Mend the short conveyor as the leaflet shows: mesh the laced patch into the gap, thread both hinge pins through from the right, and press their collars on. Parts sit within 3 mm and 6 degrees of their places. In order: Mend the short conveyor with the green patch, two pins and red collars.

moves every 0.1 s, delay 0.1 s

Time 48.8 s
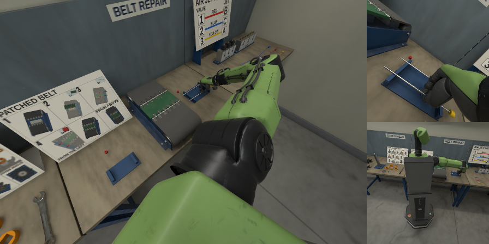C557 R534652417491599510433486573000t515538624i524553625m507552626r490541560e567563339 E444556

hold
hold
R500499500r500501498
R500495500e500496500
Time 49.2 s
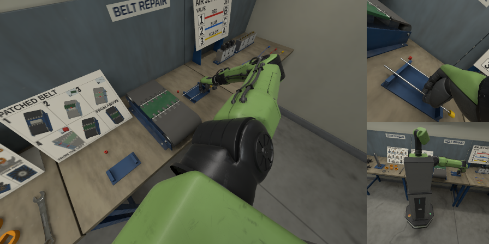C557 R534651417491599510433486573000t515538624i524553625m507552626r490542557e566563340 E444556

R500488500e500489500
R500481499e500482500
R499475499e499478500
R500471499e498475502
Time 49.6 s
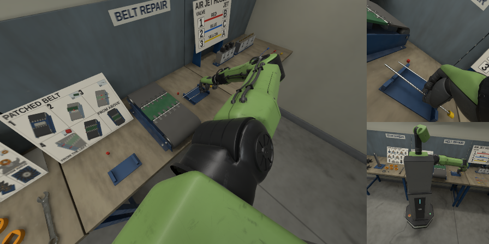C557 R534651417491599510433486573000t515538624i524553625m507552626r490542556e566564340 E444556

R500472499500500500500e498476501
R500474498e499477501
R500475498e500478500
R500475498e500478500
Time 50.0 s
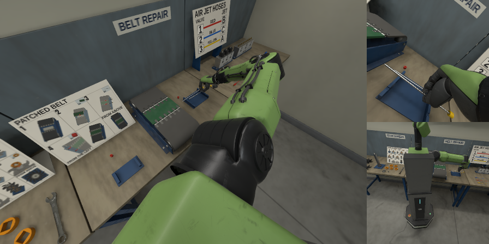C557 R534650418490599509432487573000t515538624i524553625m507552626r490542556e566563340 E444556

R500476498e500478500
R500476498t503520492i498491496m498487493r500501500e500478500
R500476498e500478500
R500476498e500479500
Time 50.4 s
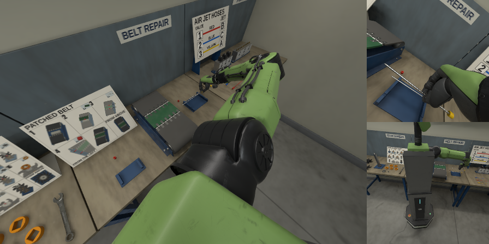C557 R534650418490599509433487573000t516538624i524553625m509552626r490543556e566563340 E444556

R500481498e502481498
R500488498e502487498
R500495498
hold
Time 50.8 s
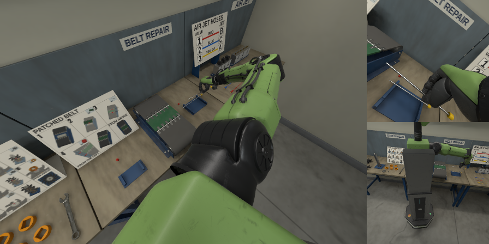C557 R534651417491599510433486573000t517538624i524553625m509552625r490543556e566563340 E444556

hold
hold
hold
R497502497
R495507493501499500500
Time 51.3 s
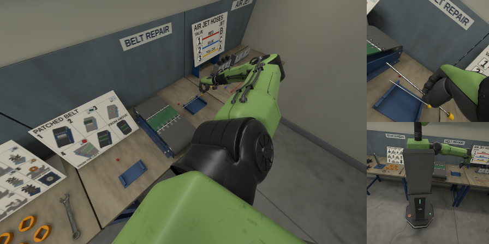C557 R534651417491599510433486573000t517538624i524553625m509552625r490543556e566563340 E444556

R492512489501498499500
R490514487502498499500
R490514486502498499500t501521492i498492497m496487493
R489513485502498499500
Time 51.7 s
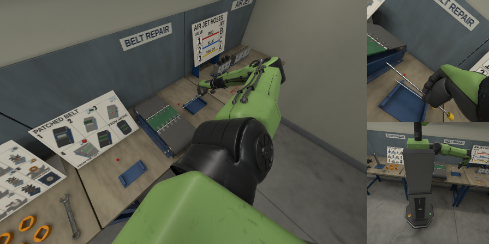C557 R531657412492599512431486571000t517538624i524553625m509552625r490543556e569566337 E444556

R489513485502498498500
R489513485502498498500
R488511485501498499500
R488509485501498499500
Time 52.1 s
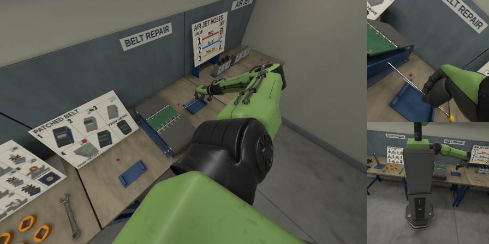C557 R526662407494599514429485569000t517538624i524553625m509551625r490543556e570569336 E444556

R489506487
R490503490500500500500
R492501492499500500500
R494500495
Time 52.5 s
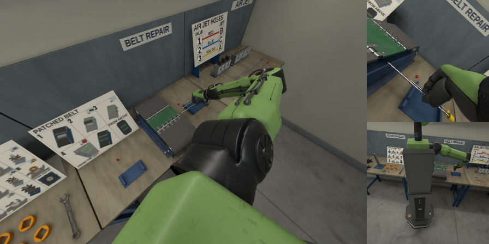C557 R522665401494599515428485568000t517538624i524553625m509551625r490543556e571570334 E444556

R497499498499500499500
R499500499
hold
hold
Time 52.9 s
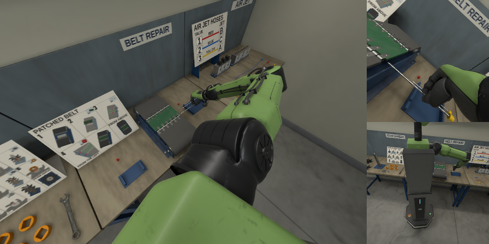C557 R520665400495599514428487568000t517538624i524553625m509551625r490543556e571569335 E444556

R500499500
hold
hold
R500499499500499500500
R500499498500498500500
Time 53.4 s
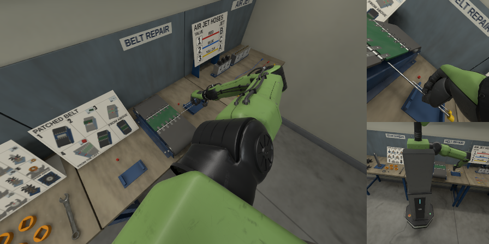C557 R520665400495599514427487568000t517538624i524553625m509551625r490543556e571569335 E444556

R500500498500497500500
R499500498
R497500497
hold
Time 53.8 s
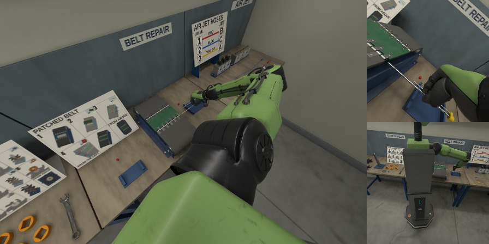C557 R520665399495599513425487565000t517538624i524553625m509551625r490543556e571569335 E444556

hold
Ri498493497m496487492
hold
hold
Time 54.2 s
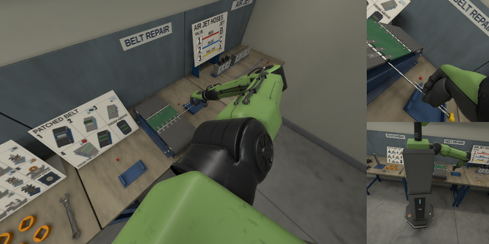C557 R519665399495599513425487565000t517538624i524553625m509551625r490543556e571569335 E444556

R499500499500500501500
R498501498500500502500
R498500498
R498499498
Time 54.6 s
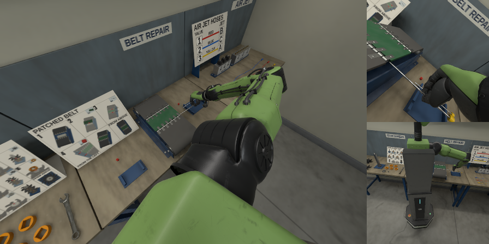C557 R519665398493599513426486565000t517538624i524553625m509551625r490543556e571570335 E444556

R497499497
R496500496
R495500496
R494499495499500499500
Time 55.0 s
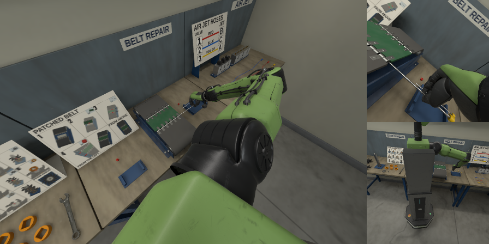C557 R518666397493599513426486565000t516537624i524553625m509551625r490543556e571570334 E444556

R492499493
R489499491499499500500
R488498490
R491498493i498492497m498494497
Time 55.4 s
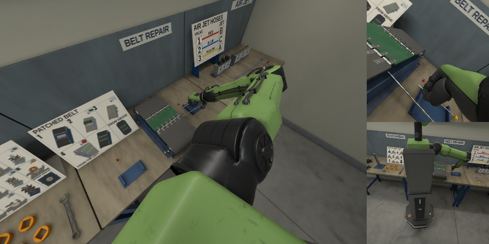C557 R515665395494599512425487565000t516543623i524551624m507547623r490543556e571569335 E444556

R494500494
R495501493
R495501493
R494500494t502516493m499493497
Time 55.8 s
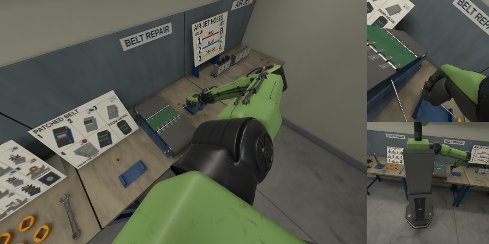C557 R512666391494599512425487565000t516543623i524550624m507548623r490543556e571569335 E444556

R494500495
R495500496
Ri497492497
hold
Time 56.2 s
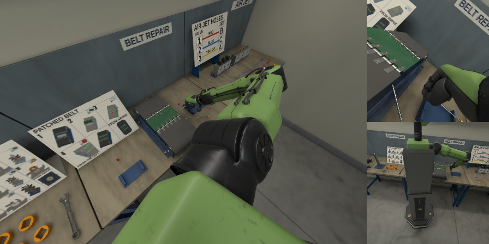C557 R510665390494599512425487565000t516543623i524550624m507547624r490543556e571569335 E444556

hold
Rt502517493
hold
R502500500499501500500t501514494i499494497m498496497r500500501
R505502499497503501500t500500499i500505500m499506500r500498504
R508504498495505502500t499485501i502515501m501517502r500498507
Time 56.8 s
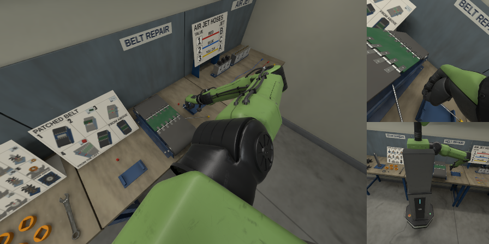C557 R511665390494599511426488566000t516544623i524551625m506548624r490543556e571569335 E444556

R512505498493506503500t499479502i501518501m500517501r500500507
R514505498491507503500i500515500m500517501r500499506
R515505498491508503500i499508500
R514504498491508503500
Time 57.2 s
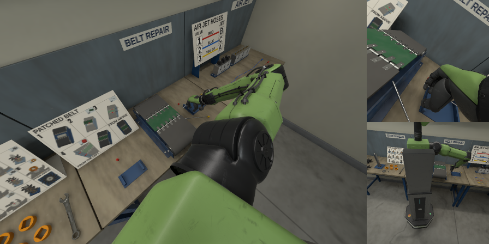C557 R515667389491600502432492573027t515526624i524568625m506566625r490542564e571568335 E444556

R514504498491508503500
R514504497491508503500
R514503497491508503500
R514503497491508503500
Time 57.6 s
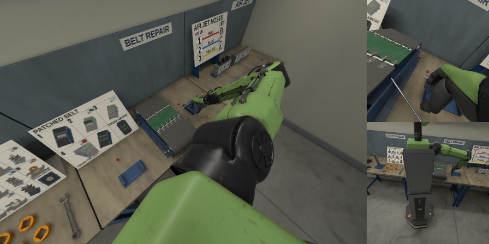C557 R522670387485598489443501582034t515523625i524571625m506571625r490540566e571566336 E444556

R514504495492508503500
R515505494491509503500
R516503495491510503500
R514503496492509503500
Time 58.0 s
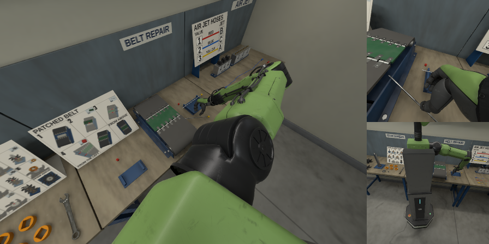C557 R527671385479596479452508588034t515523625i524571625m506571625r490540566e572566335 E444556

R510503496495507503500
R505505496499505502500
R500508497504503502500
R497509497506502502500
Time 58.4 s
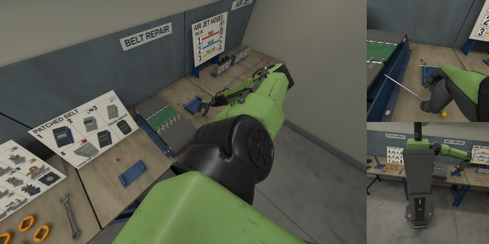C557 R532673383472593475462513592034t515523625i524571625m506571625r490540566e573568333 E444556

R496509497505502502500
R496506498504501501500
hold
hold
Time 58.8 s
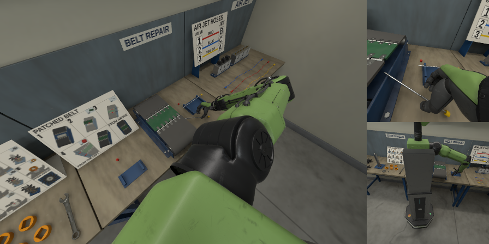C557 R530676382469594483464505593034t515523625i524571625m506571625r490540566e576574328 E444556

hold
R499503499502501501500
R498507498503501502500
R498508498504501502500
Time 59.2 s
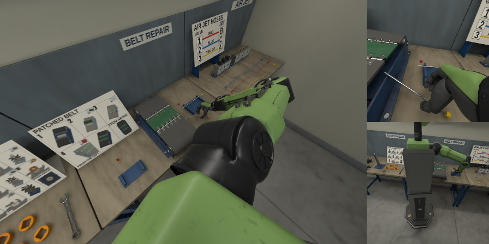C557 R530677382469594484464504593034t515523625i524571625m506571625r490540566e577576327 E444556

R498508498504501501500
R497507499503501501500
R497506499502501501500
R498504499
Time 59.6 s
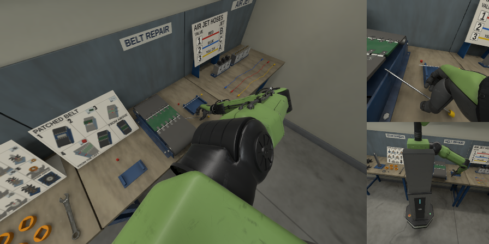C557 R528681382466594489466498594034t515523625i524571625m506571625r490540566e578583322 E444556

R499502499501501500500
R499501500
R499500500
hold
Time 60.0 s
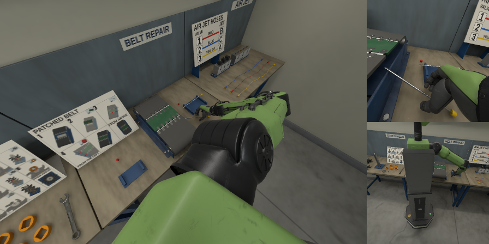C557 R528682382466594491467497594034t515523625i524571625m506571625r490540566e578584321 E444556

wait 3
Rt500507500i500495500m500495500
hold
Rt500507500i500494500m500495500
Rt500505500i500494500m500495500
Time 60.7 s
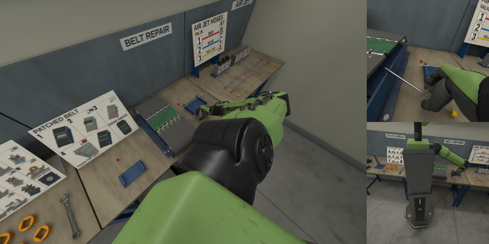C557 R528682382466594491467497594023t515528625i524567626m506567625r490540566e578584321 E444556

Rt500505500i500494500m500495500
Rt500505500i500494500m500495500
Rt500505500i500494500m500495500
Rt500505500i500494500m500495500
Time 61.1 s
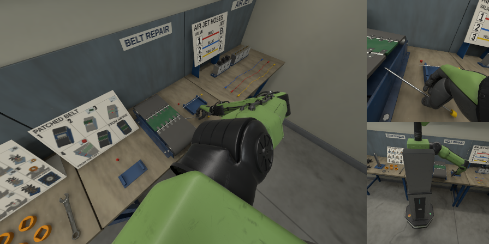C557 R528682382466594491467497594011t515535625i524559626m506561625r490540566e578584321 E444556

Rt500506500i500494500m500495500
Rt500506500i500494500m500495500
Rt500501499i500498499m500495500
Rt500506498i499496498m500499499
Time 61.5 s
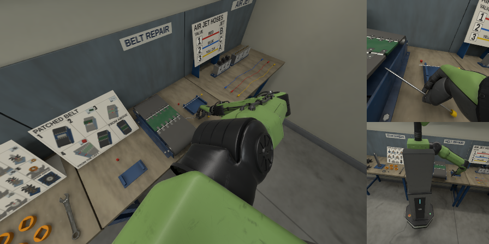C557 R528682382466594491467497594002t515538625i525555627m506556626r490540566e578584321 E444556

Rt501512496i498494498m499497498r500500499
Rt502518494i498492497m499496497r500500497
Rt502518494i498491497m499493497
Rt502517494r500500497
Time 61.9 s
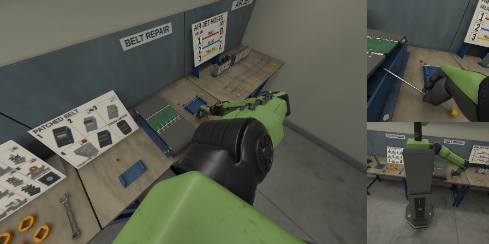C557 R528682382466594491467497594000t515539625i524554626m506555625r490540564e578584321 E444556

Rm500493496r500500497
R501498501
R502496503500499500500i497491496r500500497
R503493505500497498500
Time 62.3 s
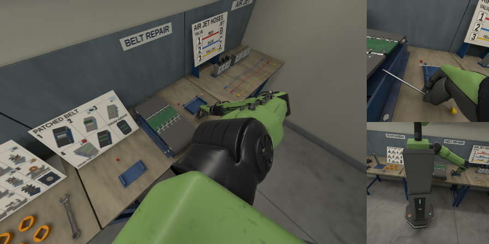C557 R528681382466594491466497594000t514540625i525554626m506555625r490540560e578583322 E444556

R503491507501497497500r500501497
R502491509502496497500
R501492509502496497500
R500492509503496497500r500501499
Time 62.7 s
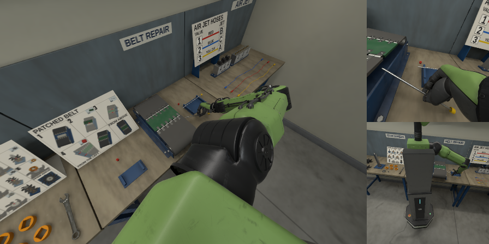C557 R529678385470595490462497592000t514540625i524554626m506555625r490541557e577580325 E444556

R500492510504496497500
R499493511504496497500
R498493510504496497500
R498493509505496497500
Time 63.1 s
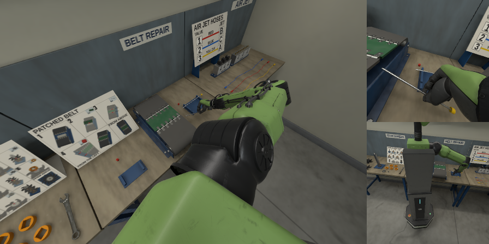C557 R529675390475597494456494589000t514540625i524554626m506555625r490542556e576576328 E444556

R497493510505496497500
R497493509504495496500
R496493508504495496500
R495493507504495497500
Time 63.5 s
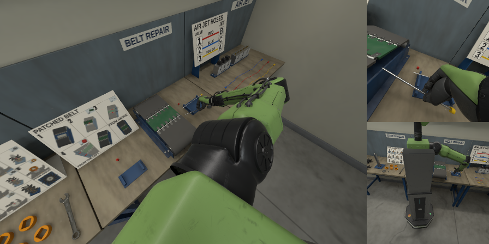C557 R529672395481598499449491586000t514540625i524554626m506555625r490542556e574575330 E444556

R494493507504495497500
R493492507504495496500
R492492506504496496500
R491493506504496497500
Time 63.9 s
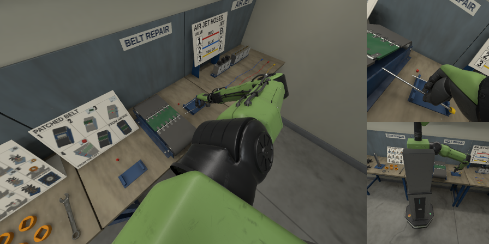C557 R526669397485599503443489581000t514540625i524554626m506555625r490542556e573573332 E444556

R491493505504495497500
R492493503503496497500
R493495501502497497500
R495497500
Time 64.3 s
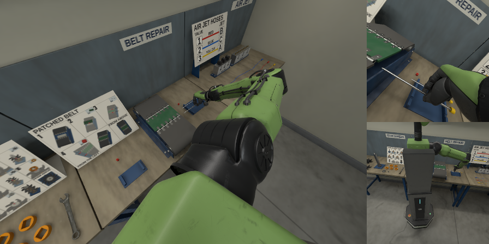C557 R523666400489599508438487577000t514540625i524554626m506555625r490542556e572570334 E444556

R497498500501499499500
R498499500
hold
hold
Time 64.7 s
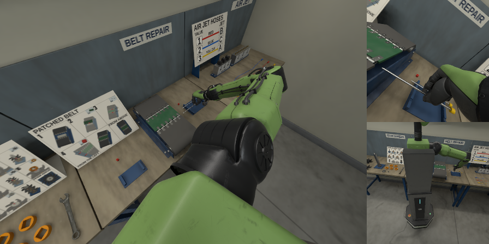C557 R522665400491599509436487576000t514540625i524554626m506555625r490542556e571569335 E444556

hold
R499499499500500499500t503517494i499492497r500501499
R498499498500501498500
R496499498501502497500
R496499497501502496500
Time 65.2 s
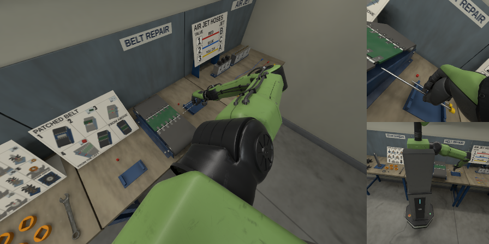C557 R521665399493599509436488576000t514540625i525553626m507556625r490543556e570568336 E444556

R497499497501502496500
R497499497501502497500
R497499497
R496499497
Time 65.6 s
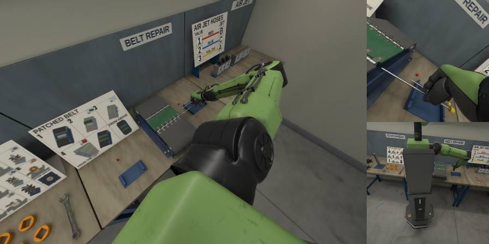C557 R520665399498599511438490578000t514540625i525553626m507556625r490543555e570566337 E444556

R496499497
R496500497
R498500498
hold
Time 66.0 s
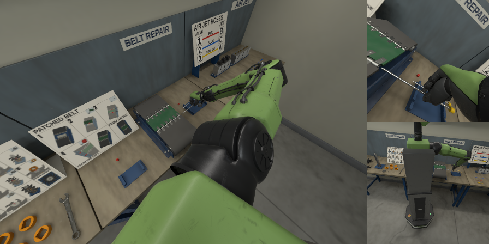C557 R518665397498599511438490578000t514540625i525553626m507556625r490543555e569566337 E444556

hold
hold
Rt504517494m499492496
hold
hold
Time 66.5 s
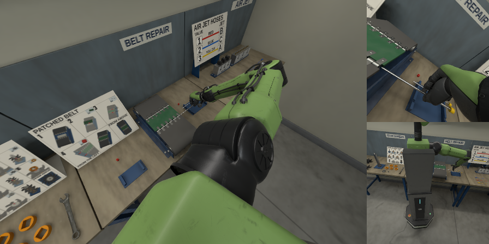C557 R518665397498599511438490578000t515540625i525553626m506555625r490543555e569566337 E444556

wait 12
R500500499
R500501499501500499500
R499501498
R497500497
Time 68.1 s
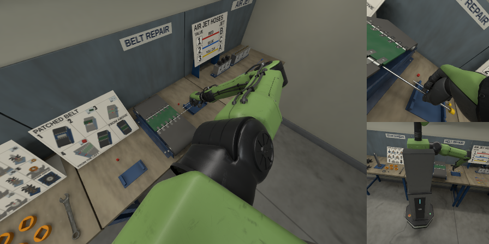C557 R518665397499599512438490578000t515540625i525553626m506555625r490543555e570566337 E444556

R496500496
R495500496
hold
hold
